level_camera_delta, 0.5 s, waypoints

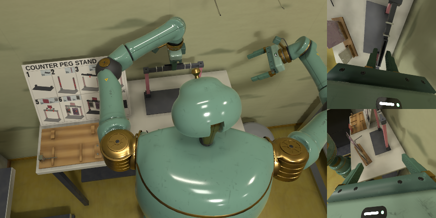R 374 1002 799, -82 57 0, 1 0 100, 110. L 39 1003 816, 0 100 0, -13 0 99, 24. Base. Camera 1232, 0 86 51, 100 0 0

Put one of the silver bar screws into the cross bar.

R500500500 L458479449500500500500 B500500500
